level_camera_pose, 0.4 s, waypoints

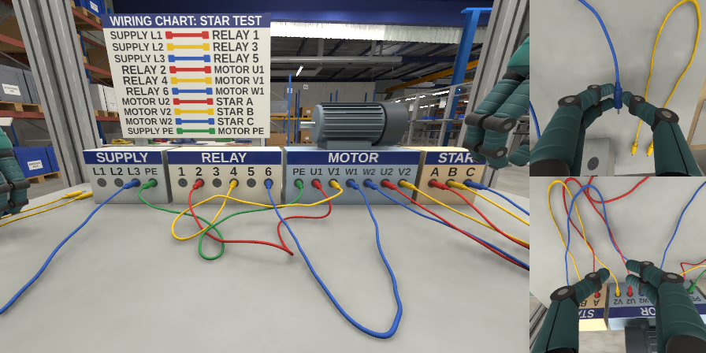R 311 34 242, 0 97 23, -100 0 1, 22, tips 0 -20 146, 12 19 147, -12 19 147. L -444 130 291, 0 100 -1, -99 0 16, 7, tips 0 13 145, 12 -12 147, -12 -11 146. Base. Head 0 15. Camera 182, 0 26 97, 100 0 0
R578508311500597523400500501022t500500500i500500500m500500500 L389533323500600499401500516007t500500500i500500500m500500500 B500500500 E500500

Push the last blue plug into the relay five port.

R578509311500598521400500500022t500499500 L406524327500600499401500516000t500493498i500506498m500504499
